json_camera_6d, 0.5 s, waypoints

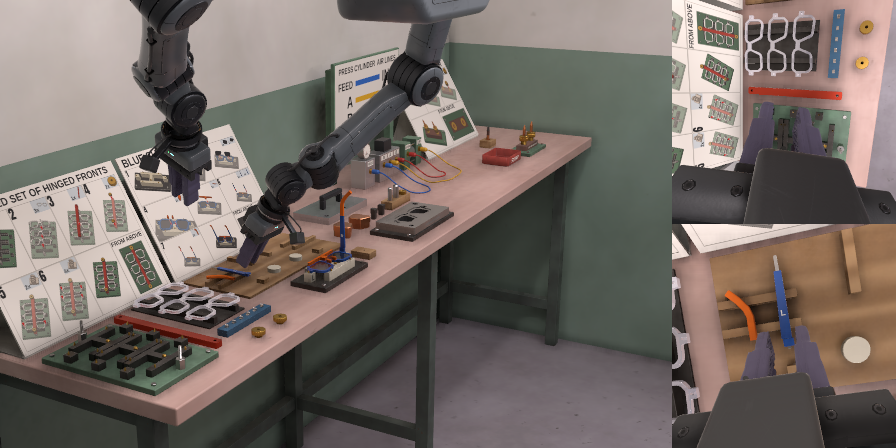R -192 74 2192, -43 76 50, 50 -26 83, 23. L -272 -56 1814, -7 71 70, 73 51 -44, 22. Base. Camera 776, -1 -95 -30
{"right": {"position": [-0.192, 0.074, 2.192], "rotation": [-0.755, -0.599, 0.267, 0.499, -0.261, 0.826], "gripper": 0.023}, "left": {"position": [-0.272, -0.056, 1.814], "rotation": [0.676, -0.487, 0.553, 0.734, 0.513, -0.445], "gripper": 0.022}, "base": [0.000, 0.000, 0.000]}

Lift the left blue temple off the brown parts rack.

{"right": {"position": [-0.197, 0.083, 2.198], "rotation": [-0.755, -0.600, 0.266, 0.499, -0.260, 0.827], "gripper": 0.023}, "left": {"position": [-0.272, -0.057, 1.814], "rotation": [0.679, -0.484, 0.552, 0.731, 0.515, -0.448], "gripper": 0.022}, "base": [0.000, 0.000, 0.000]}
